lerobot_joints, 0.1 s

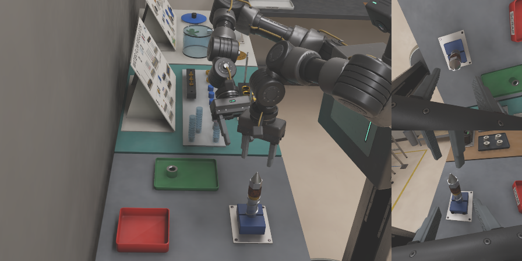R joints 109 42 -107 122 -23 16 -89, 458 -46 1077, -1 82 -57, 100 2 0, 60. L joints 131 11 -109 107 -68 36 -128, 455 76 1102, -1 0 -100, 71 -70 -1, 60. Torso joints 703. Camera 949 1050 1900, -26 -79 -56, -96 28 5
{"right_j1.pos": 108.8, "right_j2.pos": 42.4, "right_j3.pos": -106.8, "right_j4.pos": 121.7, "right_j5.pos": -23.2, "right_j6.pos": 15.8, "right_j7.pos": -89.4, "right_grip.pos": 55, "left_j1.pos": 130.8, "left_j2.pos": 11.0, "left_j3.pos": -108.5, "left_j4.pos": 107.3, "left_j5.pos": -68.0, "left_j6.pos": 35.5, "left_j7.pos": -128.0, "left_grip.pos": 55, "t1.pos": 702.9}

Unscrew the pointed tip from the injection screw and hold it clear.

{"right_j1.pos": 108.8, "right_j2.pos": 42.4, "right_j3.pos": -106.8, "right_j4.pos": 121.6, "right_j5.pos": -23.2, "right_j6.pos": 15.9, "right_j7.pos": -89.4, "right_grip.pos": 55, "left_j1.pos": 130.1, "left_j2.pos": 11.1, "left_j3.pos": -108.6, "left_j4.pos": 107.9, "left_j5.pos": -67.7, "left_j6.pos": 34.6, "left_j7.pos": -127.4, "left_grip.pos": 48, "t1.pos": 702.9}
